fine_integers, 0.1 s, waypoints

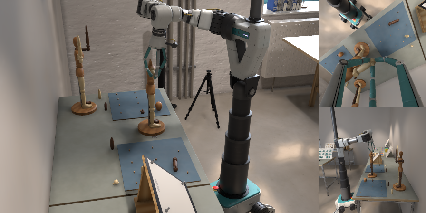R 480 -107 357, 7 -8 -99, 99 12 6, 17, tips 0 -15 200, 13 7 199, -13 7 199. Base. Camera 1297 1287 1050, -46 -76 -47, -85 52 0
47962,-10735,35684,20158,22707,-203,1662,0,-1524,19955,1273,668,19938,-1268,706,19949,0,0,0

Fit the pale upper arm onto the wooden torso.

48080,-10587,35571,20159,22710,-194,175,0,-639,19682,498,72,19585,-406,-46,19616,-13,56,-1
